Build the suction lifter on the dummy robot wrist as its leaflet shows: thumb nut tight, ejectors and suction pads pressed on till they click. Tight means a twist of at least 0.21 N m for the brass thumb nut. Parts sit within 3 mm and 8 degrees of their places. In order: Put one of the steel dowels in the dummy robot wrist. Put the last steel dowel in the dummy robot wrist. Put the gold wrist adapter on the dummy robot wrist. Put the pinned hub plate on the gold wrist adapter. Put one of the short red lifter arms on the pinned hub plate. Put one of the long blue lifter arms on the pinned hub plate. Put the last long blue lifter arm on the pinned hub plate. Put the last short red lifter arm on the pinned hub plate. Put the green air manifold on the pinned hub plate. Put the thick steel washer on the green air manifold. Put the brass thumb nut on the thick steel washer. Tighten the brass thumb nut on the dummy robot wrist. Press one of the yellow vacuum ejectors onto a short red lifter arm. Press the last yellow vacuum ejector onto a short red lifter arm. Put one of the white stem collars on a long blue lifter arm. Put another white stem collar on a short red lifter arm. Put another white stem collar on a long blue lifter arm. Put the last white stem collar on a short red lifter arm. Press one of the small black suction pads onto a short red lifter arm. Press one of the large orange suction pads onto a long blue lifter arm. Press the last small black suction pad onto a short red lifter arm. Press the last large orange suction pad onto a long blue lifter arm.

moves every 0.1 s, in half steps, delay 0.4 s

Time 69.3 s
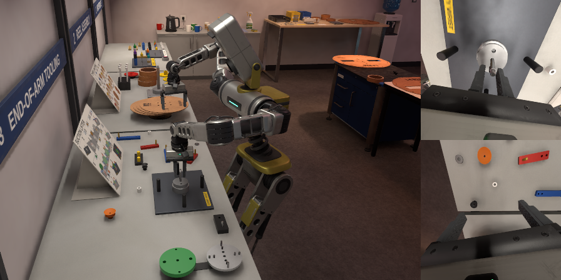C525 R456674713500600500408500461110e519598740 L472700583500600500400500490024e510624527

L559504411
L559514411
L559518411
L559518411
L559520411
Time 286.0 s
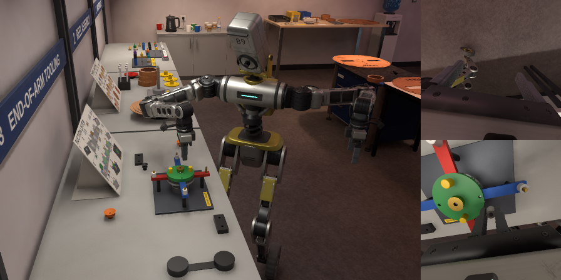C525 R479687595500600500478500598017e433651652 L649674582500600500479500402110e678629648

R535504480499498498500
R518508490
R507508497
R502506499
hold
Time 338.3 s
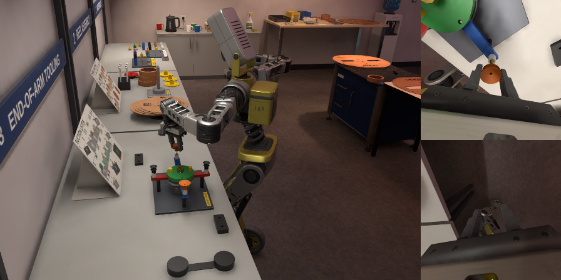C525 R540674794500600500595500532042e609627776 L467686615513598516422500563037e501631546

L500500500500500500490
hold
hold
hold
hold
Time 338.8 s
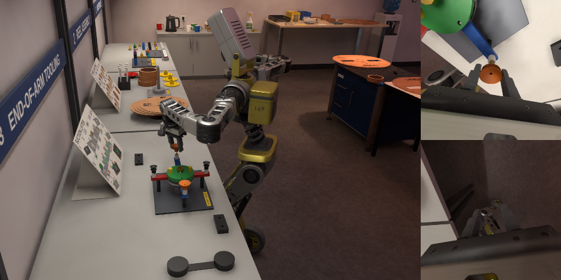C525 R540674794500600500595500532042e609627776 L467686615513598516422500563041e501631546

L502502499
L502504499
L502508499
L500510500
L500510500
L500510500
L500510500
L500510500
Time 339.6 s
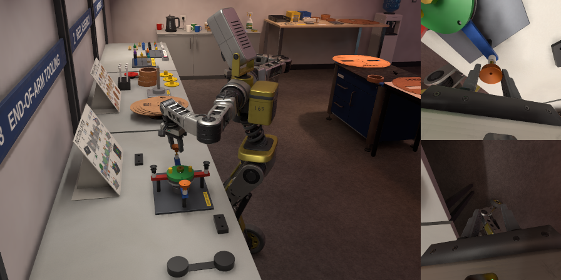C525 R540674794500600500595500532042e609627776 L467687615513598516422500563042e501631546

L500510500
L500510500
L500510500
L500514500
L500520500
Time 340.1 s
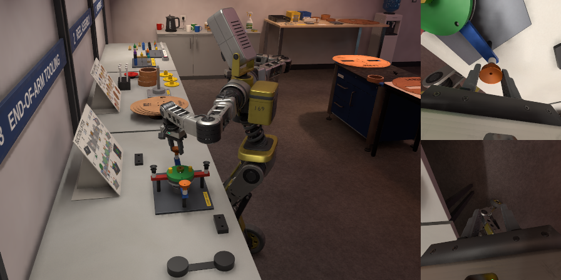C525 R540674794500600500595500532042e609627776 L467690615513598516422500563042e501631546

L500522500
L500526500
L497502499500500500500
L500502500
L500502500
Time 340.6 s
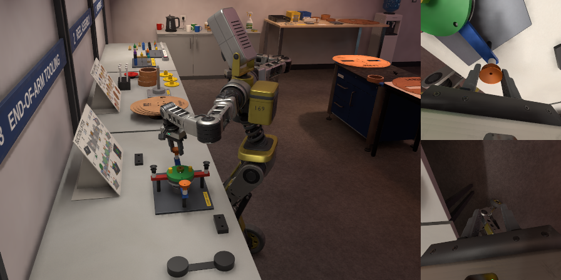C525 R540674794500600500595500532042e609627776 L467690615513598517422500563042e501631546

hold
hold
hold
L500502500500500500538
hold
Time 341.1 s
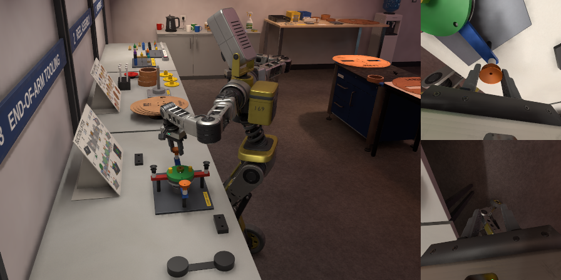C525 R540674794500600500595500532042e609628776 L467690615513598517422500563042e501631546

hold
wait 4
L500488500
L500474500
L500456489500498500500
L499440472498492501500
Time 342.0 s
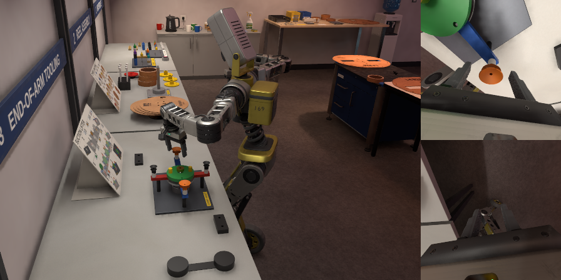C525 R540674794500600500595500532042e609627776 L467690615513598517422500563080e501631546

L499440448496486502500
L500454426495480502500
L500466410495476502500
L498470405495474502500e575502496
L498474407495476502500
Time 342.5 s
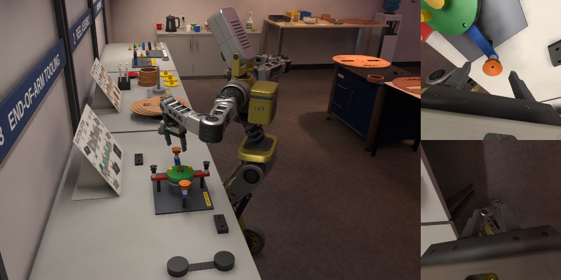C525 R540674794500600500595500532042e609627776 L467681612512598516421499561080e504630545

L499476409492476501500
L500480419492478501500
L500484435495482502500
L500488454496488502500e521488504
L500492470497492499500e514482503
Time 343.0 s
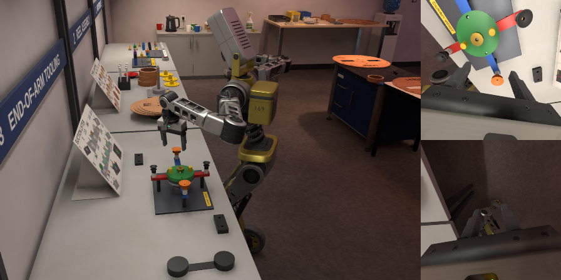C525 R540674794500600500595500532042e609627776 L466671589506599514409499542080e524630544

L499496483
hold
hold
hold
hold
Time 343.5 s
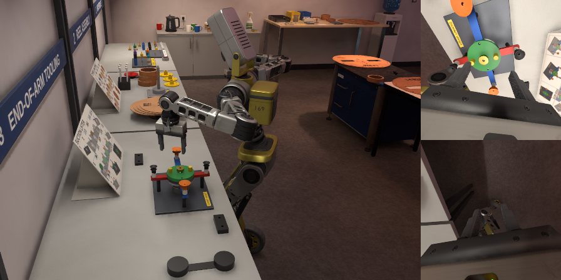C525 R540674794500600500595500532042e609628776 L466667572503599511404500528080e532627545

hold
hold
hold
hold
hold
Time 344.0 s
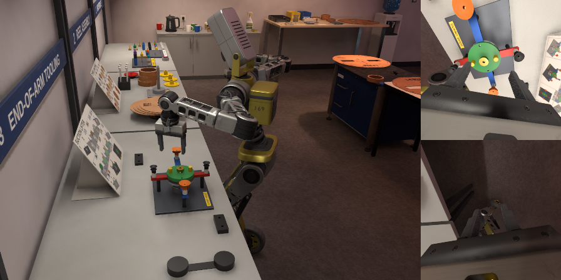C525 R540674794500600500595500532042e609628776 L466666572503599511404500528080e532627545

hold
hold
hold
hold
hold
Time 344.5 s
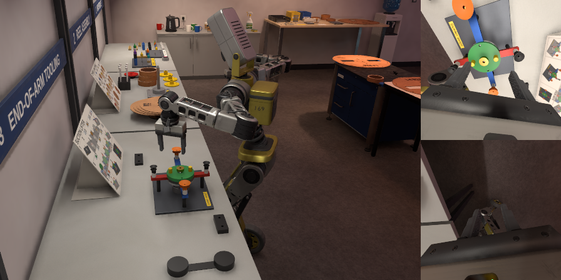C525 R540674794500600500595500532042e609628776 L466667572503599510404500528080e532627545

done
